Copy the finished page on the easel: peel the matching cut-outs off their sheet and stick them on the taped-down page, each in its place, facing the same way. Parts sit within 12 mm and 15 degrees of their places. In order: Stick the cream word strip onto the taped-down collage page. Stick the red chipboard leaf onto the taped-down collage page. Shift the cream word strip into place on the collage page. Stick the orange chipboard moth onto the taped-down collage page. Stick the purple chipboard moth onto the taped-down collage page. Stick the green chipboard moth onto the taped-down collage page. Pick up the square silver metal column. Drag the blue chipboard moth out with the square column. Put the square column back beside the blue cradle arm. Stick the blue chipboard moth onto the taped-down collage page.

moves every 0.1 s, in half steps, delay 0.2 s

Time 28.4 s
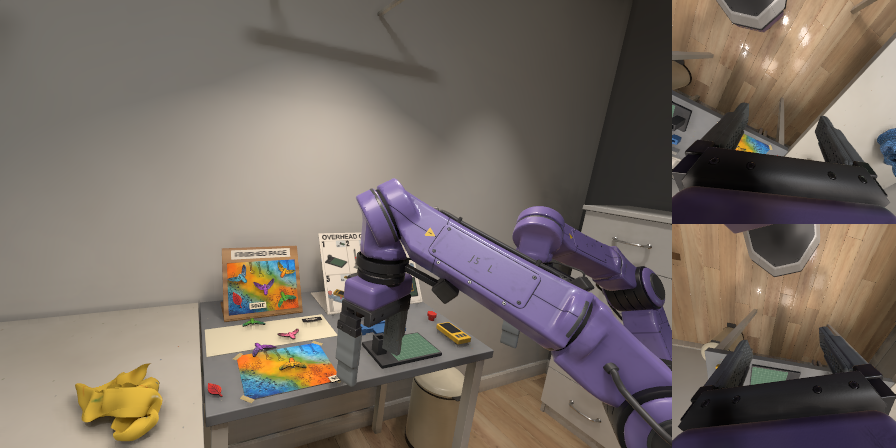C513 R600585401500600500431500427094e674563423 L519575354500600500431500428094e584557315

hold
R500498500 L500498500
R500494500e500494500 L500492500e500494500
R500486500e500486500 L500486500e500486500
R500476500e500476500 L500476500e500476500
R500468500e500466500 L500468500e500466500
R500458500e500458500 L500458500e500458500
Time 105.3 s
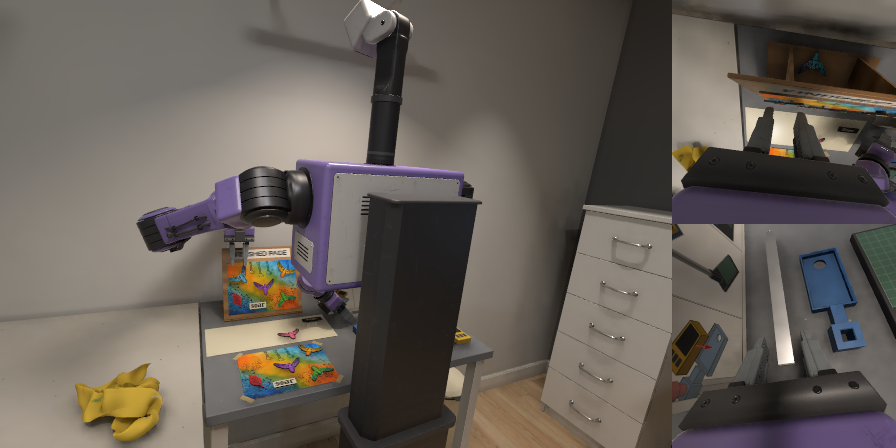C513 R524640512565570529541500409031e531532516 L426600512502600494594500535030e405553434

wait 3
R500482500
R498458501498500501500
R493418501496502511500
R486384499491506521500e551388535
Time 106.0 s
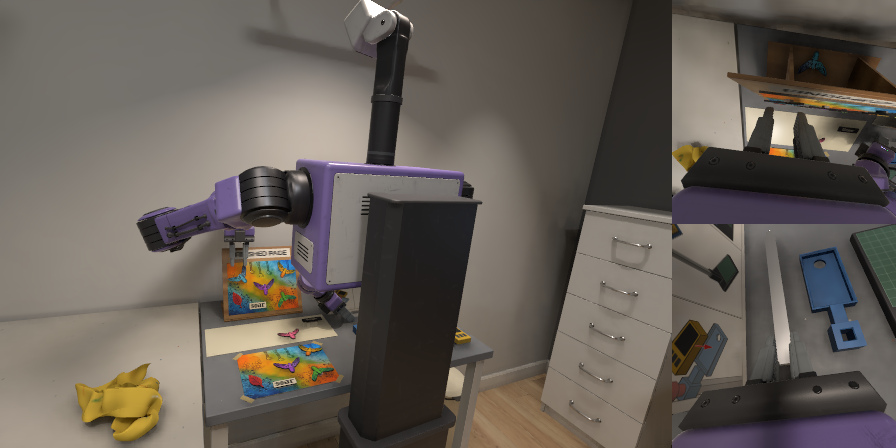C513 R524639512565571529541500409019e531530517 L426600512502600494594500535030e405553434

R476356497486510539500e590362546
R468342496481514551500e632356552
R455338497481520567500e663364544
R446342496482528577500e679386532
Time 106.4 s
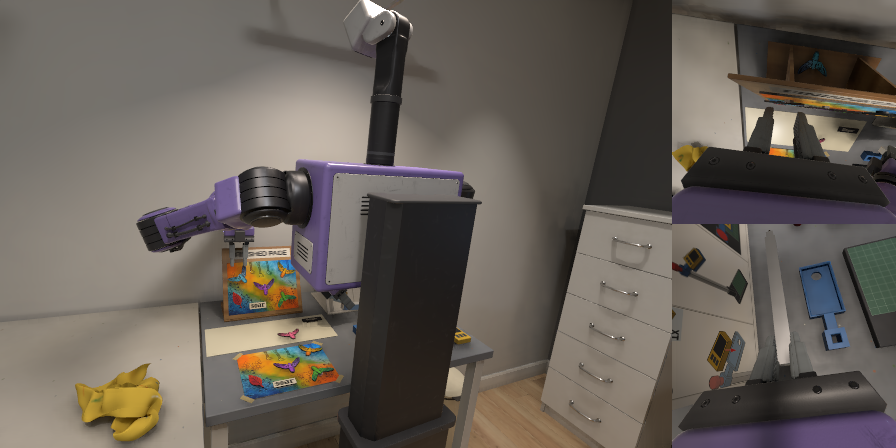C513 R522623512556580523538501407019e542512523 L426600512502600494594500535030e405553434

R439358497490538583500e677414518
R433374500494548585500
R432392504498556584500
R431400507501560584500
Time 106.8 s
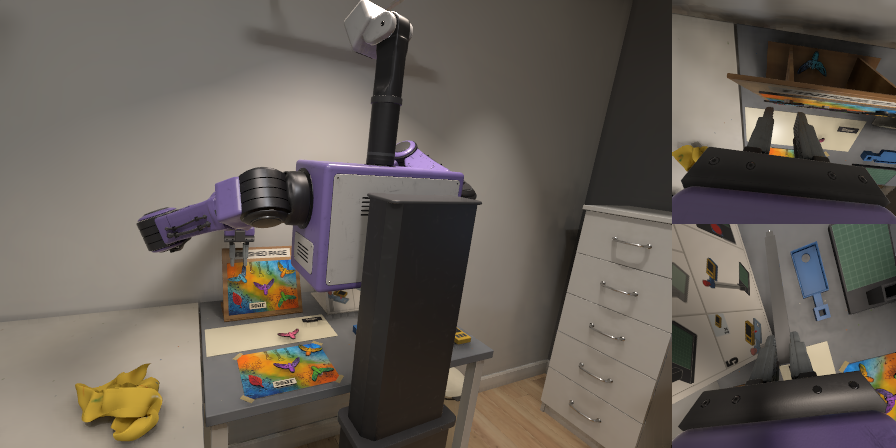C513 R514600511522597510522505403019e569496527 L426600512502600494594500535030e405553434

R433404511503562582500e614482485
R432406516506564580500e595486484
R434412531508568573500e565486483
R434418549511576565500e527478482
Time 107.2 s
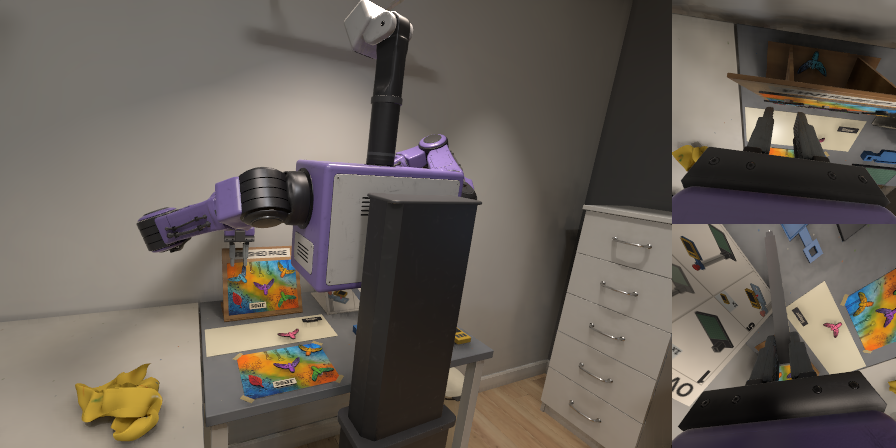C513 R503585512482598511488508401019e587492526 L426600512502600494594500535030e405553434

R436430569515584553500e484468485
R437440589518590542500e444462485
R437452610520592533500e413462485
R434462629519592525500e395470485
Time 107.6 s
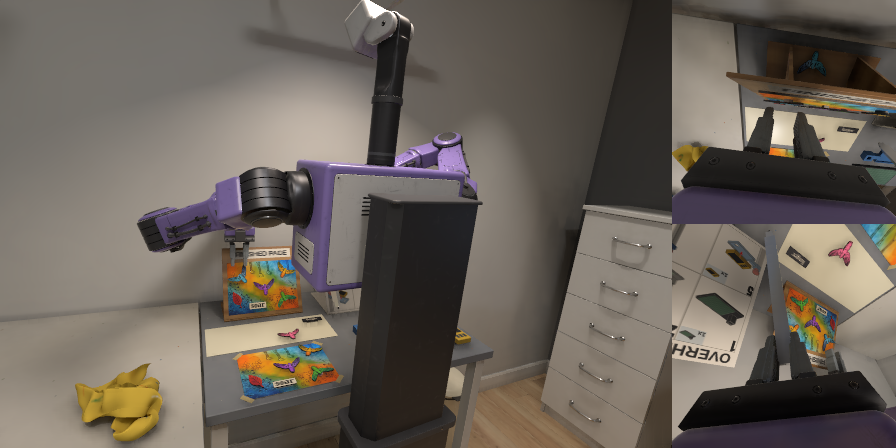C513 R494573520458586529448503415019e588488523 L426600512502600494594500535030e405553434

R430474645520578520500e391490494
R424488653519560516500e395512501
R412502645518540511500e396532508
R398512623515526508500e392546507
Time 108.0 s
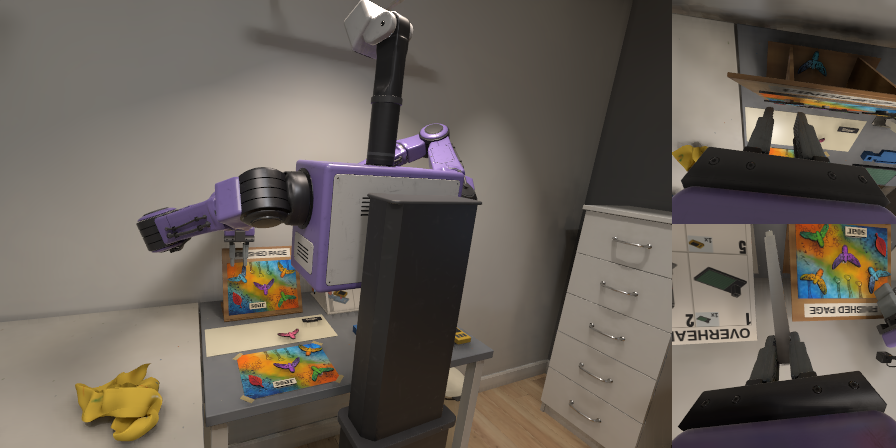C513 R483567539466577554416500446019e573485522 L426600512502600494594500535030e405553434

R376518568510514505500e377550496
R358522507e365550479
R347522461498502501500e362552466
R350522437492500499500e372554460
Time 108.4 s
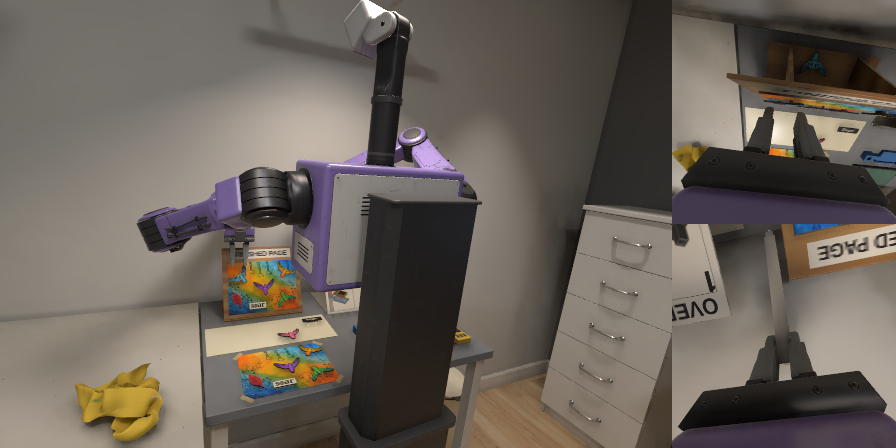C513 R468569556472571564408500460019e555492522 L426600512502600494594500535030e405553434

R377520440483498499500e400554467
R411516453476498497500
R448510471479498497500
hold
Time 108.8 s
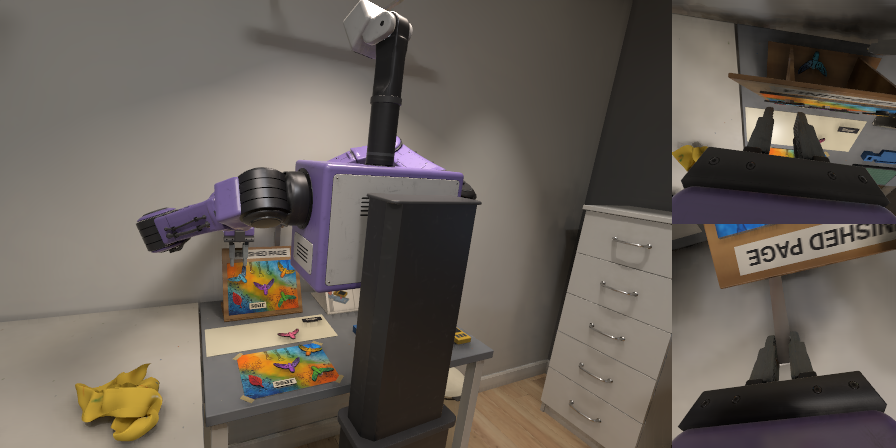C513 R446572549472574561408498460019e538500517 L425600511502600494594500535030e405553434

hold
hold
R500500497
hold
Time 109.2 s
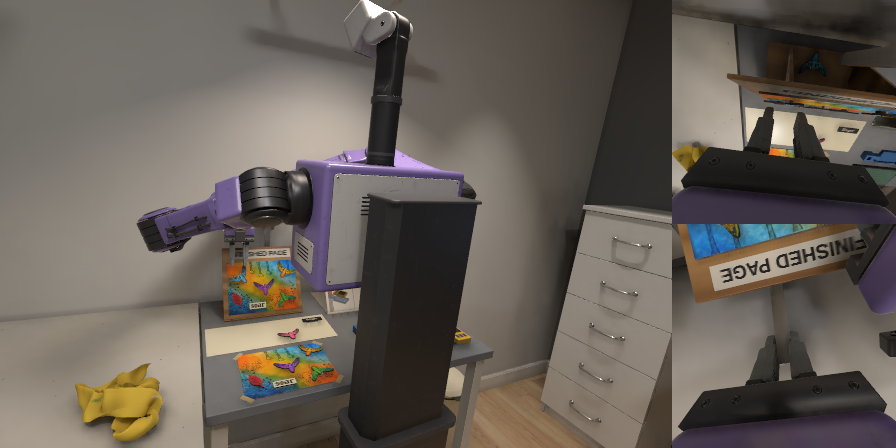C513 R442573546473579555408496460019e536502516 L426600512502600494594500535030e405553434

R503502500499500498500 L498498501
R504504502493498495500 L487488503507504502500
R508508501488498492500 L478478506512506505500
R508518501485498492500 L477478504512506505500
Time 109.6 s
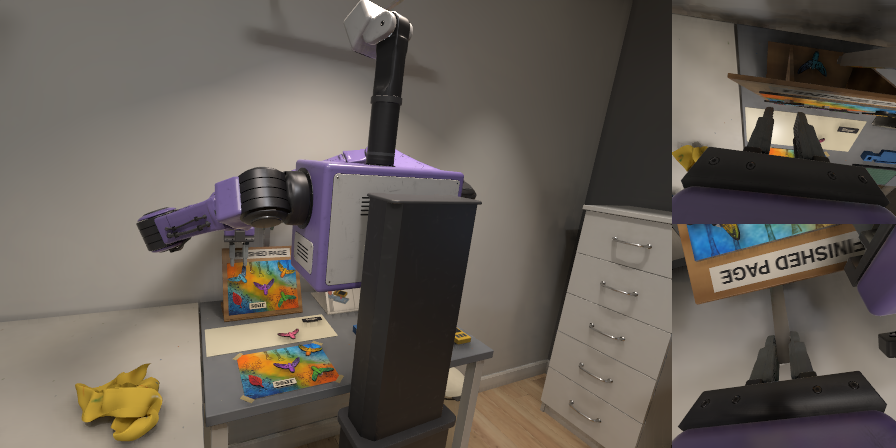C513 R442573546473580554408496460019e536502516 L425600512502600495594500535030e405553434

R510526499485500492500 L484484503
R507540502488500495500
R506552500
R503550500493500504500e499530511
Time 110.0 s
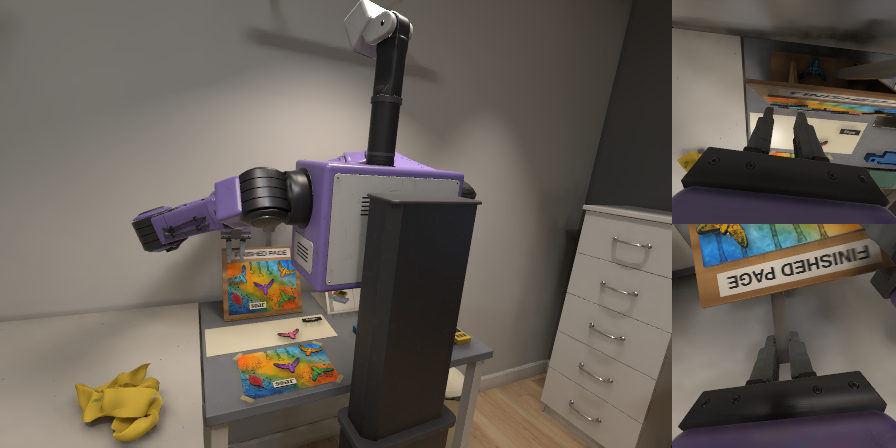C513 R443577546476585547409497460019e536505517 L423597512500600500595500532030e404552431

R500536497492500507500
R500522497491500511500
R499510496489500512500
R500506497491500514500
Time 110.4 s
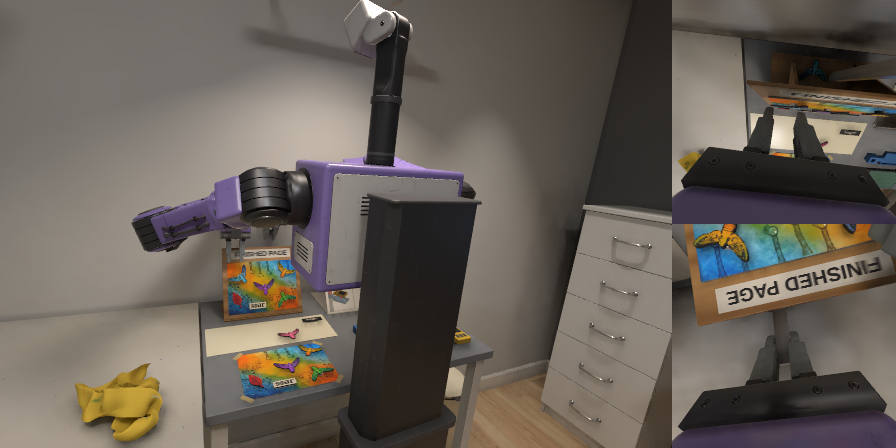C513 R443583546475586544409494460019e537509519 L422597513500600500595500532030e404552431

R497506497490500516500
R496506498490500516500
R497506500493500517500
R497506500496500517500
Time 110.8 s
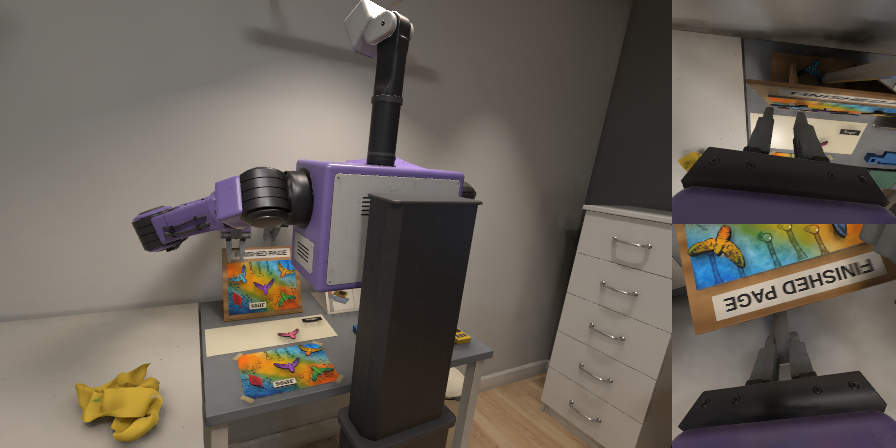C513 R443584546468586540409485460019e540509521 L423597512500600500595500532030e404552431

R499506498499500517500
R497504500500502516500
R496504501502502514500
R494504502503502513500
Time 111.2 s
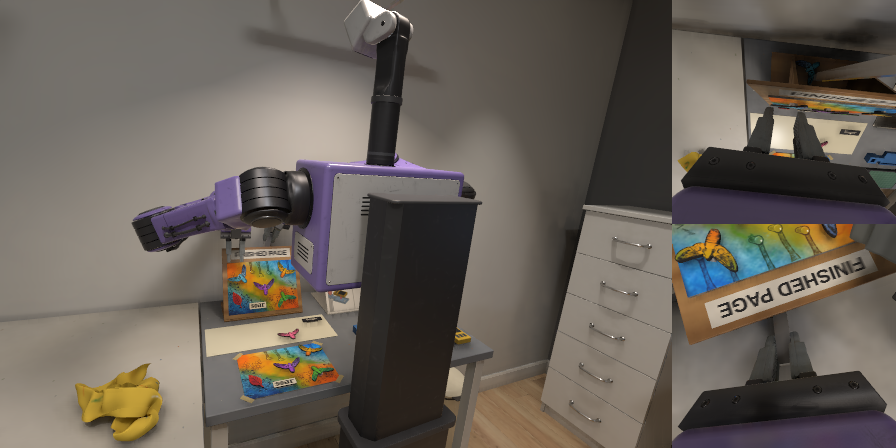C513 R443585546461584538411476461019e543509523 L423597512500600500595500532030e404552431

R493502501505502512500
R494502500
hold
hold
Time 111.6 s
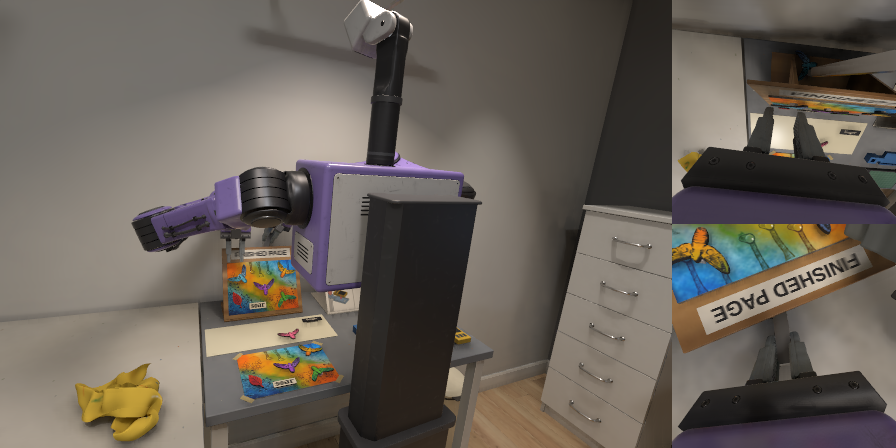C513 R442585546456581539412471461019e544509524 L422597512500600500595500532030e404552431

R497500500501500502500
hold
hold
hold
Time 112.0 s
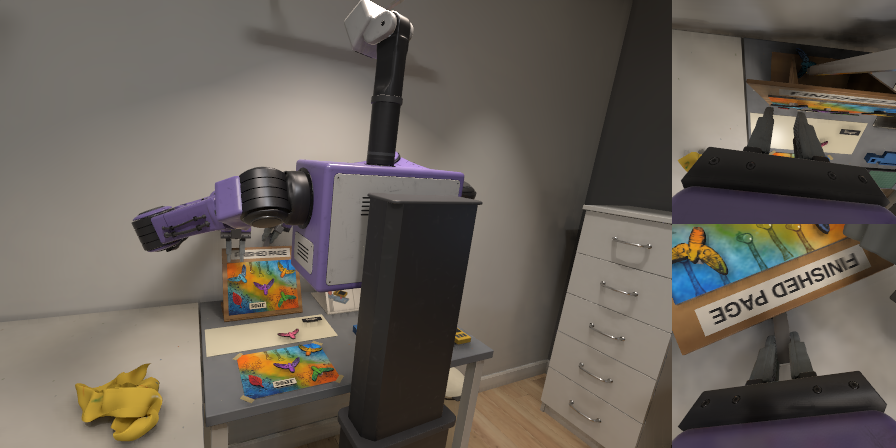C513 R442585546455580540413471461019e544509523 L423597512500600500595500532030e404552431

R478494493509502492500e469506482 L486500491
R458486486520504483500e436506460 L470500481
R439482479527504476500 L441500469
R431482475532504475500 L420500463
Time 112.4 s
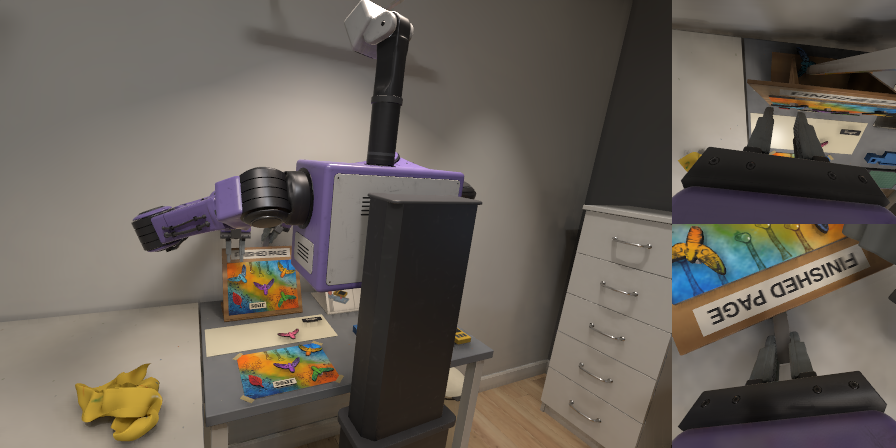C513 R440584545458580542412474461019e541509522 L421597512499600500595501532030e403552430

R431488472531502478500 L416500464
R437492476528502484500 L430500474
R453498483523502493500e444532448 L456500486
R468504491517502504500e471526472
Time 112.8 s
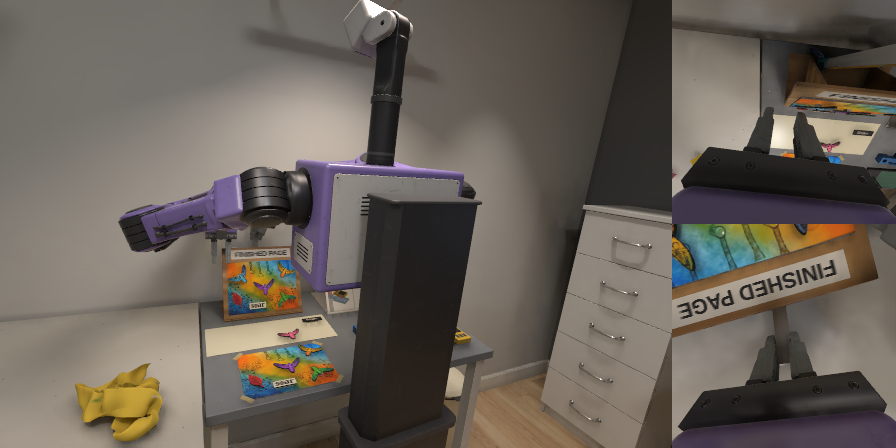C513 R429582541469578554409492460019e526512510 L410597506500600500595500532030e400549423

hold
hold
hold
hold
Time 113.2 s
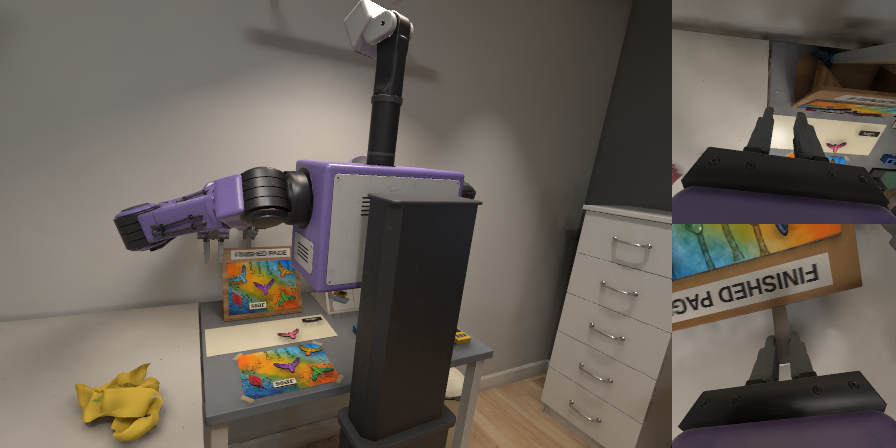C513 R426582540470574560408495460019e522515507 L407597505500600500595500532030e400549422

hold
hold
hold
L497502503
hold
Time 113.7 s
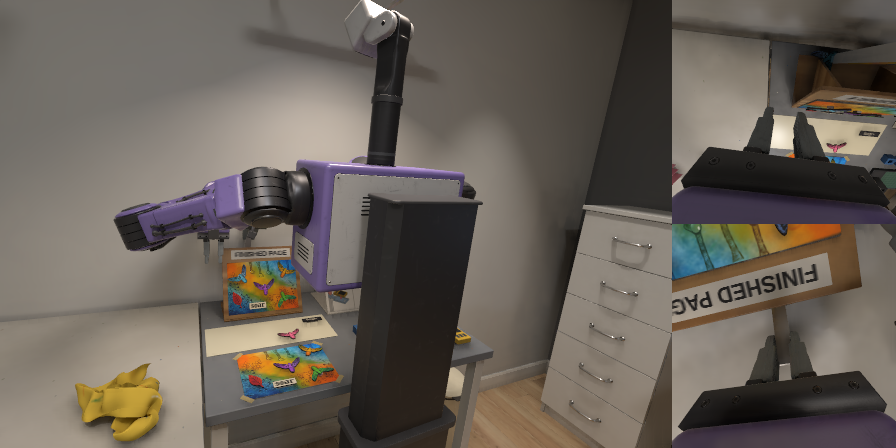C513 R426582540470574560408495460019e522515507 L407597505500600500595500532030e400549422

L497502503
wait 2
R507504505500500506500
R512496508
R512470508
R509444508501500502500
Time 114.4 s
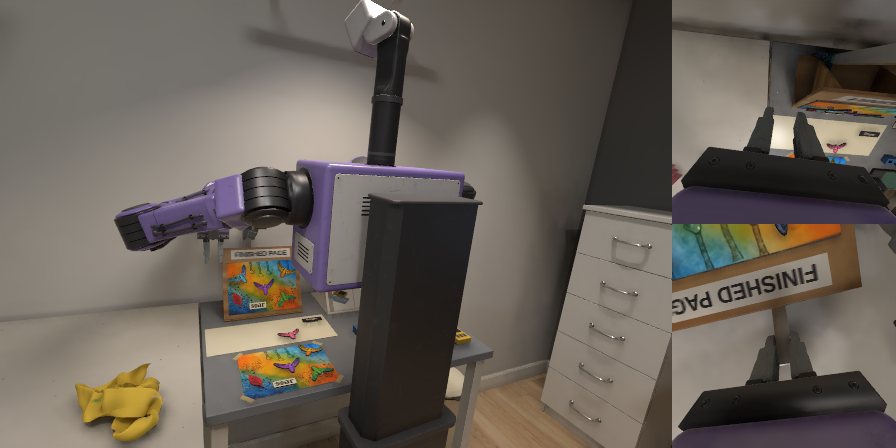C513 R426582540469573560408494460019e523514508 L407597506500600500595500532030e400549422

R512448508503500497500
R518476506505500496500
R515518505505500496500e502508506
R508544503e497522503
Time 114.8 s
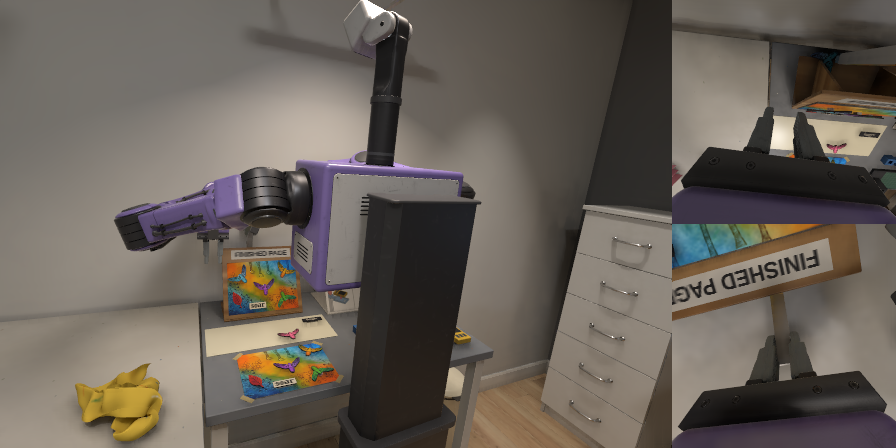C513 R428576541468573561409494460019e525509509 L407597506500600500595500532030e400549422

R494548500504500499500e490536498
R485538495505500503500e483538493
R478522490507500505500e484534490 Le497492500
R477510488507500505500e485530489
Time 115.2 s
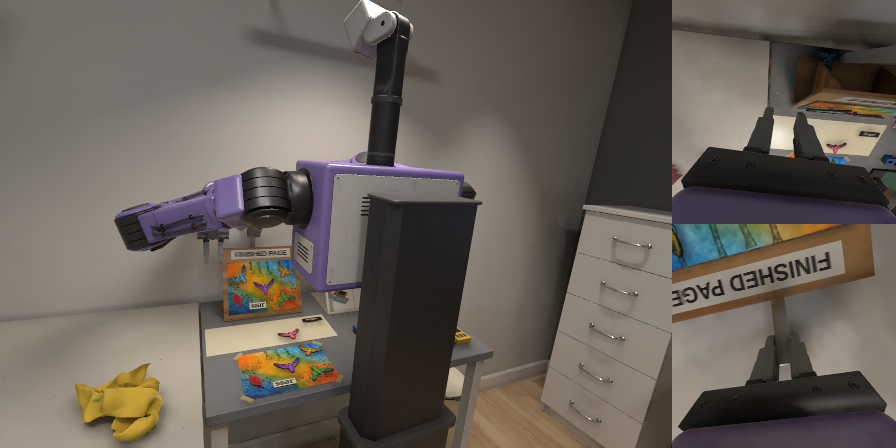C513 R429581542469572562408496460019e524513509 L407597506500600500595500532030e400549422

R484502490504500507500
R489502494502500511500
R493502498499500514500
R497504500497500515500
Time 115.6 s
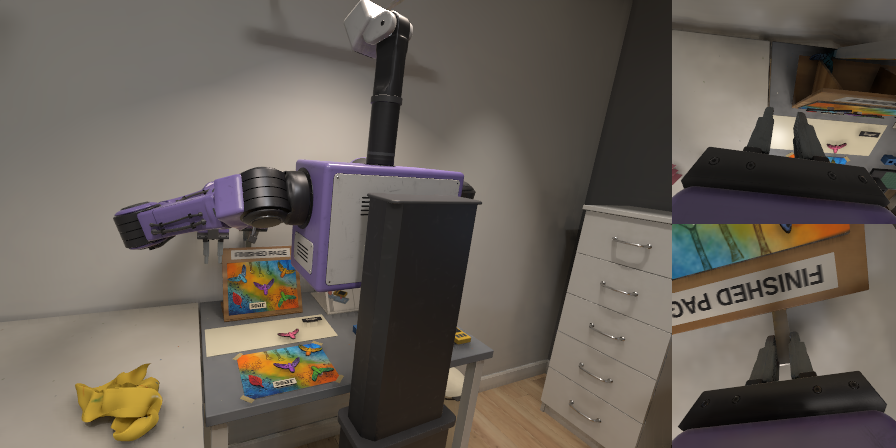C513 R426583540468569565409494460019e523517508 L407597506500600500595500532030e400548422

R497504500496500517500
R499504498493500517500
R499506498493500517500
R499506498492500515500
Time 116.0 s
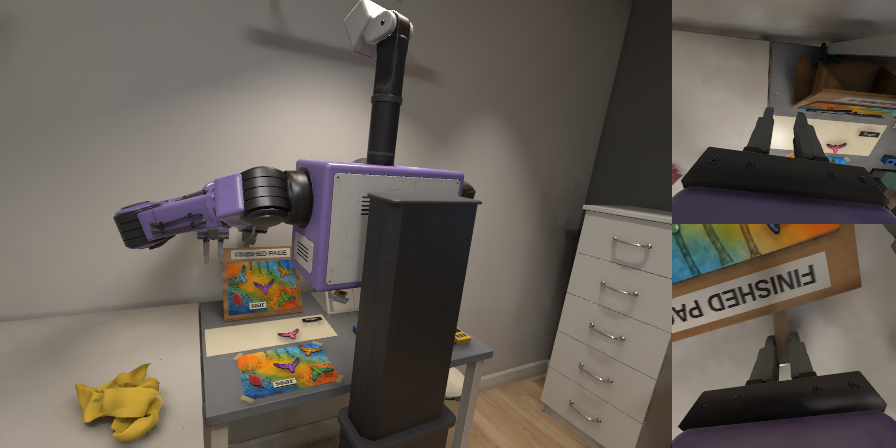C513 R425583540462567564409486460019e524516509 L407597506500600500595500532030e400548422

R498506501492500515500
R499508498492500515500
R499508498491500514500
R499508498491498514500
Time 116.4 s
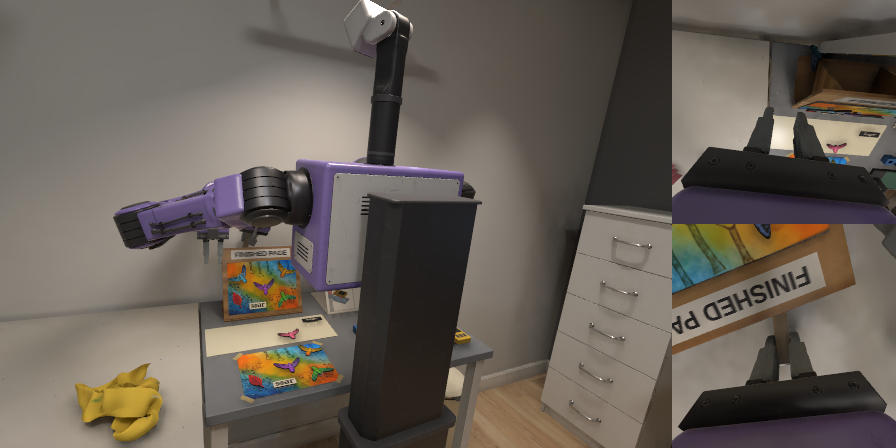C513 R425584540456566561411477461019e526516511 L407597506500600500595500532030e400548422

R499508498489498512500
R499508498491498511500
R499506498492498509500
hold
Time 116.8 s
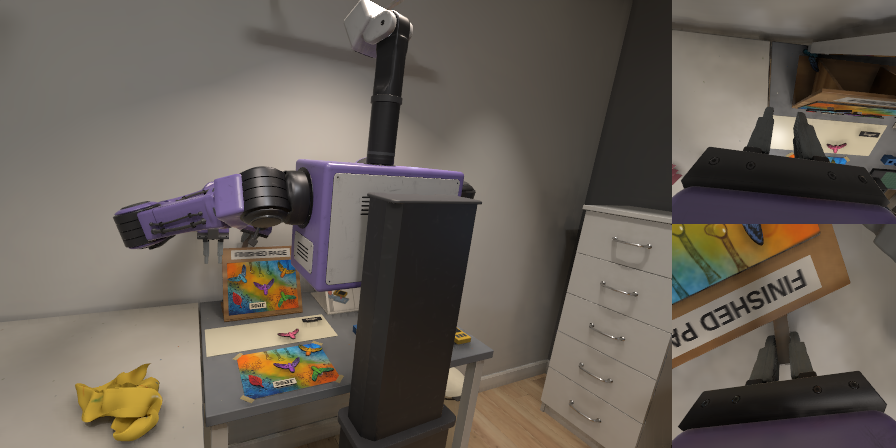C513 R424586539451565558413469462019e528516513 L407597506500600500595500532030e400548422

R502502499
hold
hold
hold
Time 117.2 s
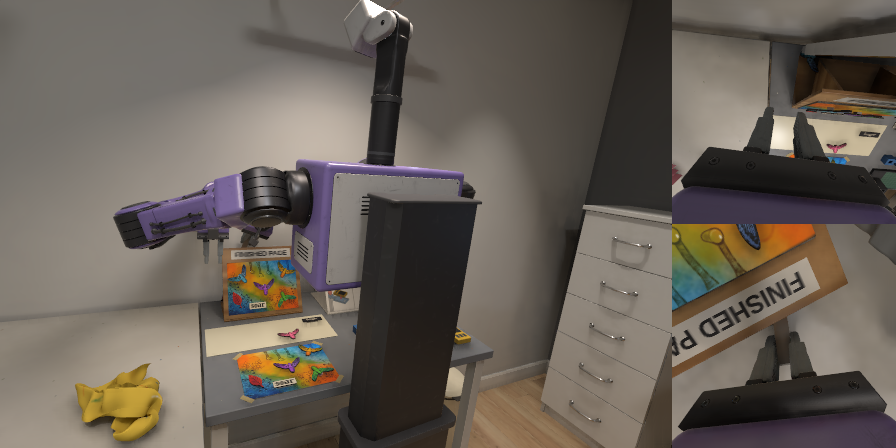C513 R424586539449565556414465462019e529516514 L407597506500600500595500532030e400548422

R500496500503502500500e500504500
R498488501506502500500e499502498
R500458500e503484500
R500430500506502498500e506466498
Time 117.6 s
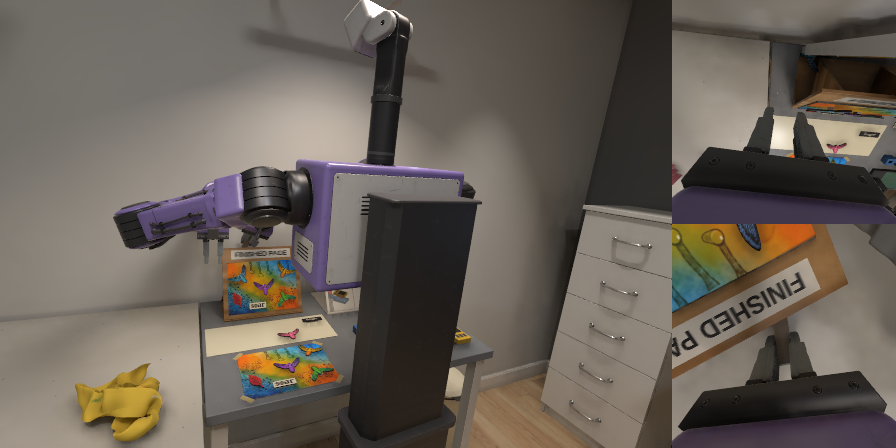C513 R424586539449565556414465462019e529516514 L407597506500600500595500532030e400548422

R503428500506502489500
R503446500508500482500
R504468502510500475500
R503480500509500474500
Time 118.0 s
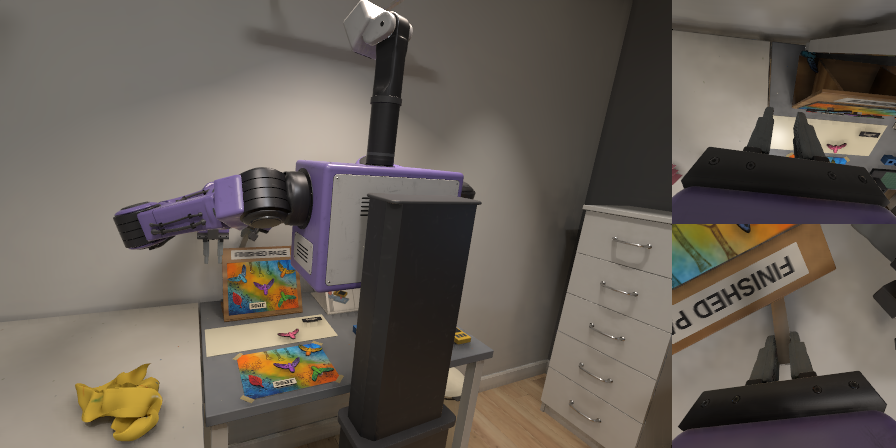C513 R424578540451565559413469462019e529512513 L407597506500600500595500532030e400548422

R503488500507500481500
hold
hold
R503498500502500499500
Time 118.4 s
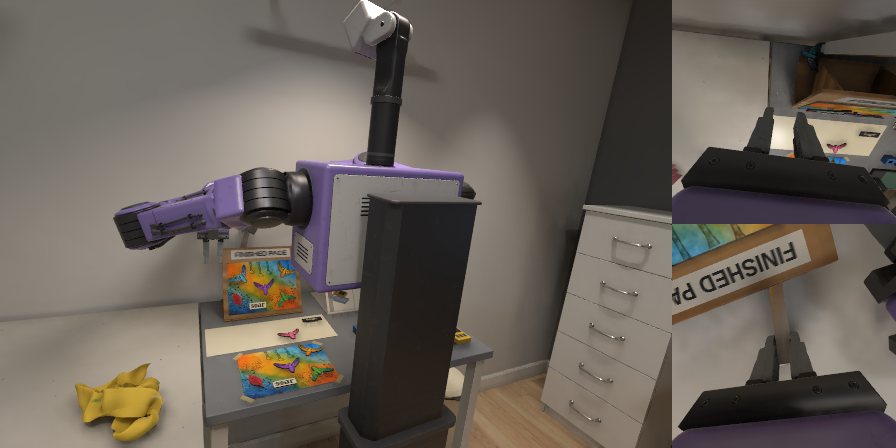C513 R425575540459567562410482461019e526511510 L406597506500600500595500532030e400548422

R501498502
hold
hold
R502506499496500498500
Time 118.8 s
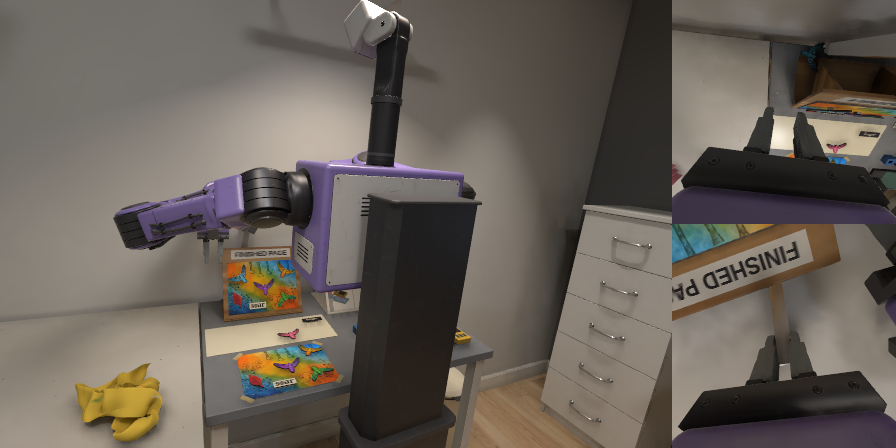C513 R425574540460567562410483460019e526511510 L407597506500600500595500532030e400548422

R502516499495500497500
R502536499
R499552498494498500500
R499552498495498504500e498532507
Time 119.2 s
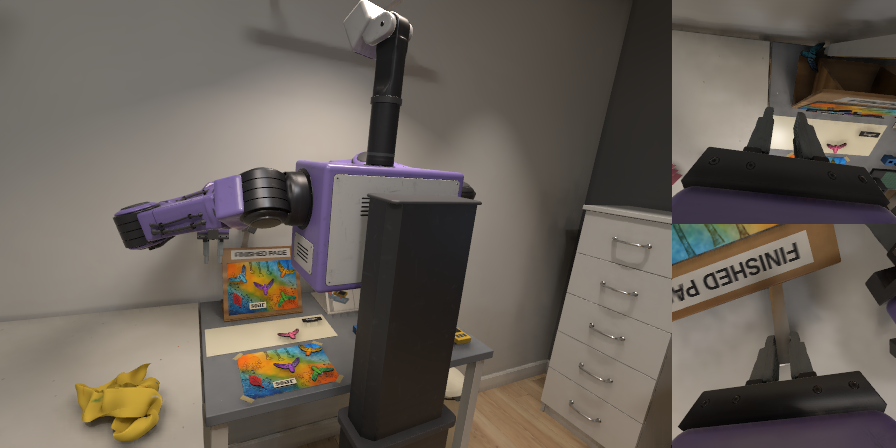C513 R425576540461569561410483461019e526512510 L407597506500600500595500532030e400548422

R497540497495498510500e504522510
R499522498495500512500e509514513
R500514497495500515500
R502510499493500517500
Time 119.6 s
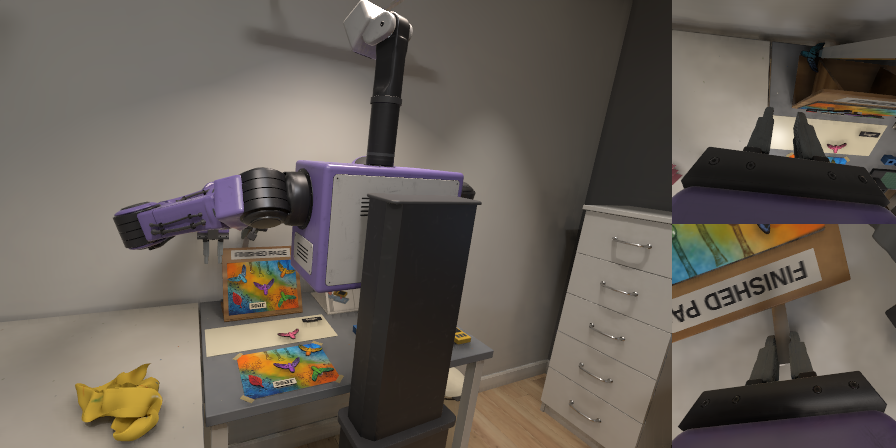C513 R424583539459570559410481460019e526516511 L406597506500600500595500532030e400548422

R500510497493500517500
R499510498492500515500
R499508498492500515500
R499506498491500514500
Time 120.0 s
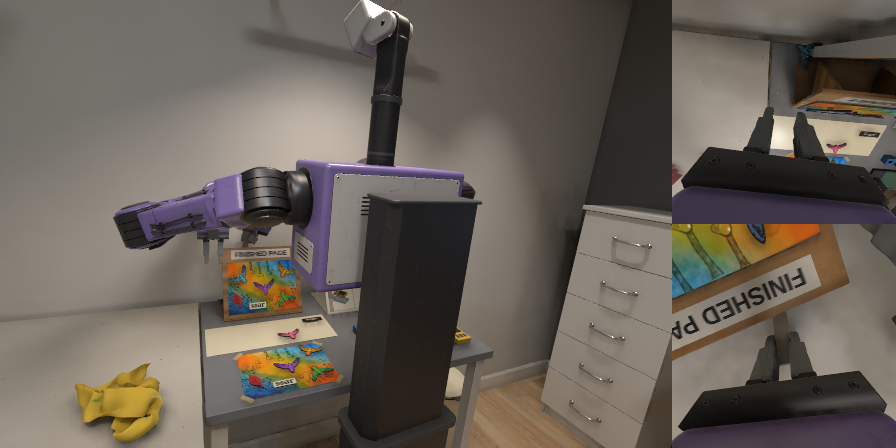C513 R424585539453568557412472461019e528516513 L407597506500600500595500532030e400548422

R499506498489498515500
R500512497488496513500
R499516498486496512500
R500518497487496509500
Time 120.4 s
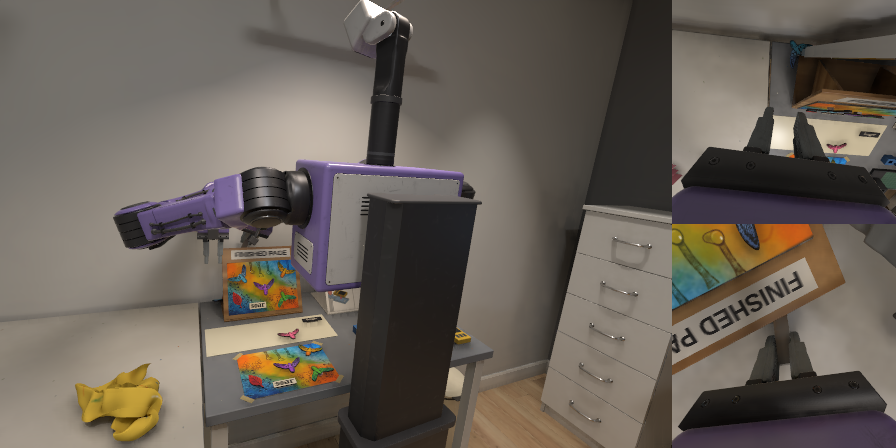C513 R424586539448567553415463463019e530516515 L407597506500600500595500532030e400548422

R500516497485496507500
R500512497485494507500
R500512497484494506500
R500510497484494503500
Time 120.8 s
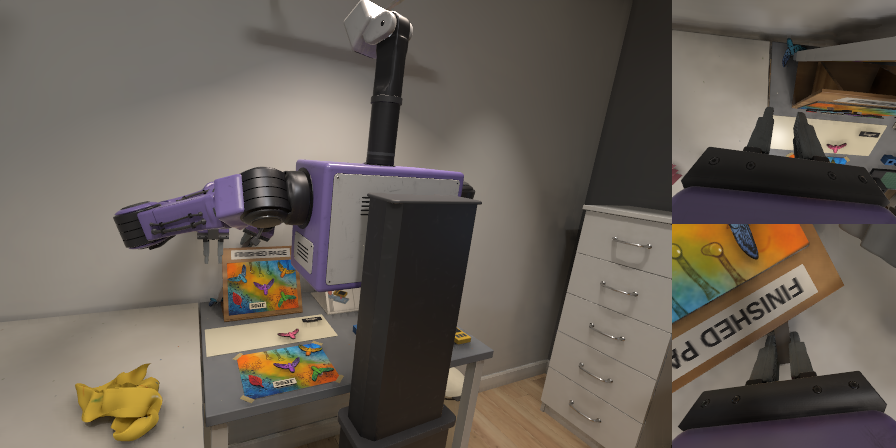C513 R424589539444568547417457464019e532518517 L407597506500600500595500532030e400548422

R502510499486494502500
R500506500490494501500
hold
hold
